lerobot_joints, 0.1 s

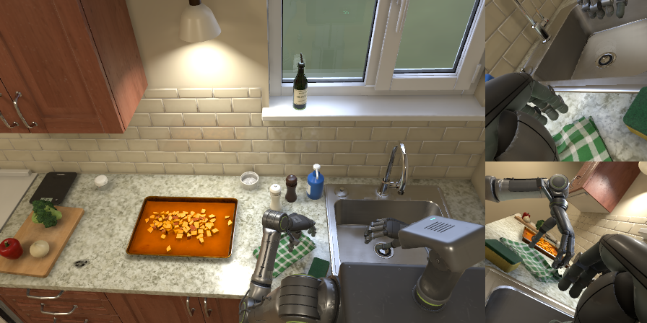R joints 14 4 101 74 -82 -62, 545 -40 988, 11 61 -79, 15 77 62, 40, tips 18 26 148, 25 84 149, 5 84 149, -15 85 145, -33 88 130. L joints 14 19 116 45 -93 -25, 555 240 975, 3 -3 -100, -67 74 -4, 100, tips 18 3 148, 25 -115 149, 5 -114 150, -15 -114 145, -33 -115 126. Torso joints 875. Camera -384 311 2292, 73 11 -68, 9 -99 -7
{"right_j1.pos": 14.2, "right_j2.pos": 3.6, "right_j3.pos": 100.6, "right_j4.pos": 74.3, "right_j5.pos": -82.4, "right_j6.pos": -62.4, "right_grip.pos": 35, "right_thumb_x.pos": 17.8, "right_thumb_y.pos": 26.4, "right_thumb_z.pos": 148.1, "right_index_x.pos": 25.1, "right_index_y.pos": 84.4, "right_index_z.pos": 149.4, "right_middle_x.pos": 4.7, "right_middle_y.pos": 84.5, "right_middle_z.pos": 149.4, "right_ring_x.pos": -14.7, "right_ring_y.pos": 85.1, "right_ring_z.pos": 144.9, "right_little_x.pos": -32.5, "right_little_y.pos": 87.9, "right_little_z.pos": 130.1, "left_j1.pos": 14.4, "left_j2.pos": 19.4, "left_j3.pos": 116.1, "left_j4.pos": 44.7, "left_j5.pos": -92.9, "left_j6.pos": -24.9, "left_grip.pos": 87, "left_thumb_x.pos": 17.6, "left_thumb_y.pos": 3.0, "left_thumb_z.pos": 148.1, "left_index_x.pos": 25.3, "left_index_y.pos": -114.9, "left_index_z.pos": 149.5, "left_middle_x.pos": 5.0, "left_middle_y.pos": -114.2, "left_middle_z.pos": 149.5, "left_ring_x.pos": -14.9, "left_ring_y.pos": -114.5, "left_ring_z.pos": 145.1, "left_little_x.pos": -33.0, "left_little_y.pos": -115.3, "left_little_z.pos": 126.3, "t1.pos": 874.6}

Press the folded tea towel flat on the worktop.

{"right_j1.pos": 14.2, "right_j2.pos": 3.7, "right_j3.pos": 100.7, "right_j4.pos": 74.2, "right_j5.pos": -82.4, "right_j6.pos": -62.4, "right_grip.pos": 35, "right_thumb_x.pos": 17.9, "right_thumb_y.pos": 26.6, "right_thumb_z.pos": 147.9, "right_index_x.pos": 25.1, "right_index_y.pos": 84.5, "right_index_z.pos": 149.4, "right_middle_x.pos": 4.7, "right_middle_y.pos": 84.0, "right_middle_z.pos": 149.5, "right_ring_x.pos": -14.6, "right_ring_y.pos": 85.2, "right_ring_z.pos": 145.2, "right_little_x.pos": -32.4, "right_little_y.pos": 88.1, "right_little_z.pos": 130.1, "left_j1.pos": 14.3, "left_j2.pos": 28.7, "left_j3.pos": 114.3, "left_j4.pos": 54.9, "left_j5.pos": -88.3, "left_j6.pos": -25.8, "left_grip.pos": 87, "left_thumb_x.pos": 17.7, "left_thumb_y.pos": 3.1, "left_thumb_z.pos": 148.1, "left_index_x.pos": 25.3, "left_index_y.pos": -114.8, "left_index_z.pos": 149.5, "left_middle_x.pos": 5.0, "left_middle_y.pos": -114.4, "left_middle_z.pos": 149.5, "left_ring_x.pos": -14.9, "left_ring_y.pos": -114.9, "left_ring_z.pos": 145.1, "left_little_x.pos": -32.9, "left_little_y.pos": -116.0, "left_little_z.pos": 126.5, "t1.pos": 874.6}
